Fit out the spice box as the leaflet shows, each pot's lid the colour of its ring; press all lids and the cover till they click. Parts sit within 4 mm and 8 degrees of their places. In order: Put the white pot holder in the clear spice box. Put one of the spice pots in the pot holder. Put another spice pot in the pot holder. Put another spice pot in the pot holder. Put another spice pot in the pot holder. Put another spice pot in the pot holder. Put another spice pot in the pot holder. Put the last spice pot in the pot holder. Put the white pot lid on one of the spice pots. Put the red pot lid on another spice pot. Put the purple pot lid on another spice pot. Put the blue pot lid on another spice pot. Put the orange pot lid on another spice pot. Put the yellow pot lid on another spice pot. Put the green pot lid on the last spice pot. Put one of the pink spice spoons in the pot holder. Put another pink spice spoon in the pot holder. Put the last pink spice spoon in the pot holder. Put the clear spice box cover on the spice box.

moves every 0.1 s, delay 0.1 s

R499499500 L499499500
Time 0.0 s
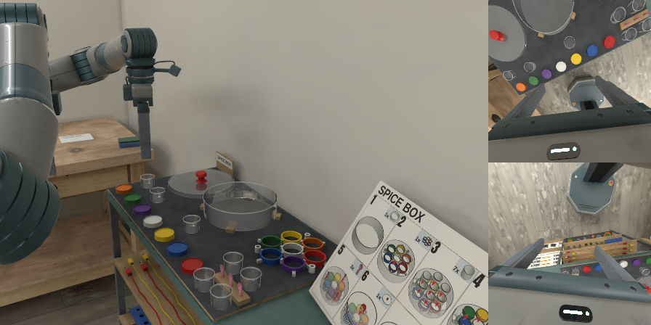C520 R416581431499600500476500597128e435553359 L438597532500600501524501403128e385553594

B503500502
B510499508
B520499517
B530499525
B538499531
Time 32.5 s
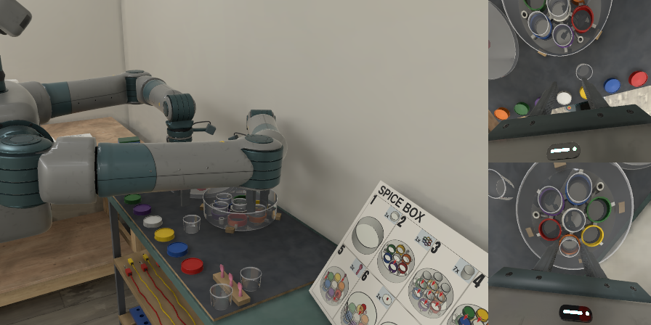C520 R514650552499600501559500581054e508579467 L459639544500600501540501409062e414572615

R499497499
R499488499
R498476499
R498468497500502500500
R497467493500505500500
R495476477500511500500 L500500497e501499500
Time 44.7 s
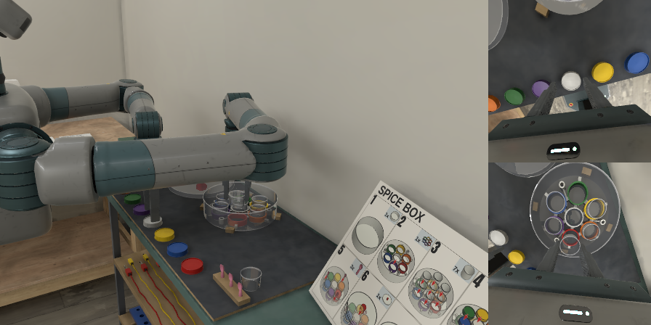C520 R498639545500600500599500489047e510573461 L438651544500600501540501409068e405581621

hold
R500504499
R499501499
hold
hold
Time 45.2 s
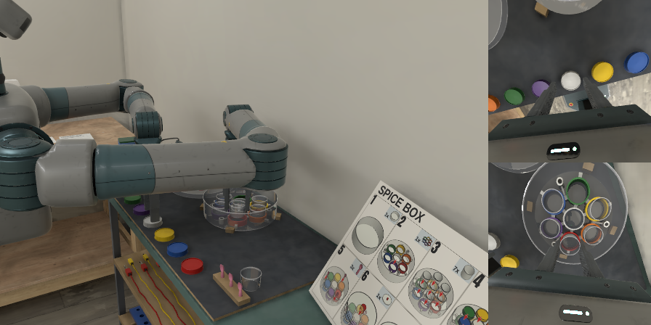C520 R499645545500600500599500489047e510577461 L437651544500600501540501409068e405581621

hold
hold
hold
R499499498 L500499498
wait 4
R500500498
R501502497
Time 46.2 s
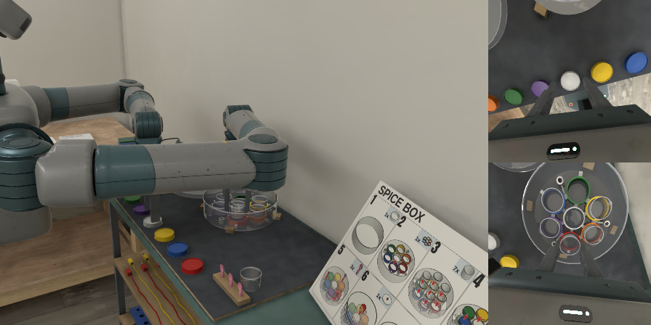C520 R499645545500600500599500489047e510577461 L438651543500600501540501409068e405581621

R501508497
R500513497
R499513498
R499509499500500500514
R499504499500500500507
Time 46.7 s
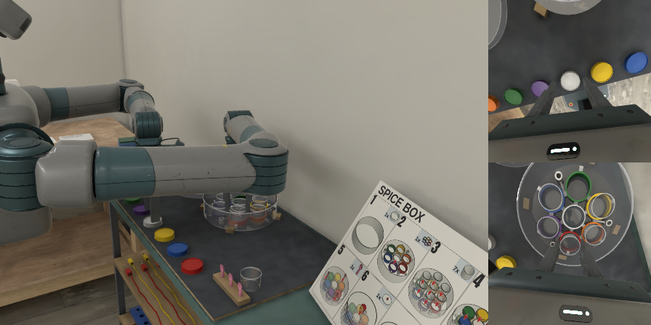C520 R499649544500600500599500489047e510579460 L438651543500600501540501409068e405581621

hold
hold
R500498499
R500488499
R501477499
R501468497
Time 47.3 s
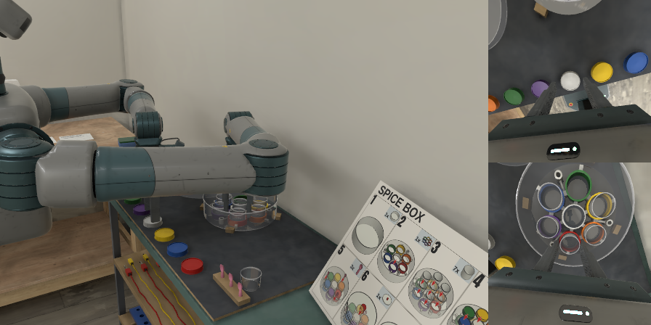C520 R499649544500600500599500489054e510580460 L438651543500600501540501409068e405581621

R501467493
R502476480
R505487464
R507495448
R508498437
